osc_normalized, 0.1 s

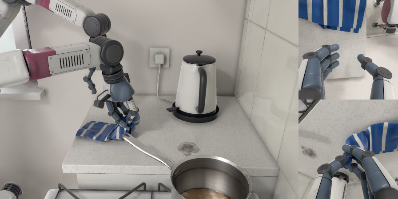R 755 -29 994, 19 17 -97, -88 47 -9, 0, tips 0 -6 145, 23 -4 145, 0 11 149, -23 -5 145. L 650 139 1018, 0 0 -100, -98 20 0, 42, tips 0 31 145, 23 -29 146, 0 -29 147, -23 -29 146. Camera 843 -807 1416, -2 91 -41, 100 2 0

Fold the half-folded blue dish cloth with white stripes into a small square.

[0.000, 0.000, 0.000, 0.000, 0.000, 0.000, 1.00, 0.000, 0.000, 0.000, 0.000, 0.000, 0.000, 0.000, 0.000, 0.000, 0.000, 0.000, 0.000, -0.012, -0.093, -0.043, 0.004, 0.000, -0.016, 0.40, 0.000, -0.015, -0.006, 0.000, 0.000, 0.000, 0.000, 0.000, 0.000, 0.000, 0.000, 0.000]
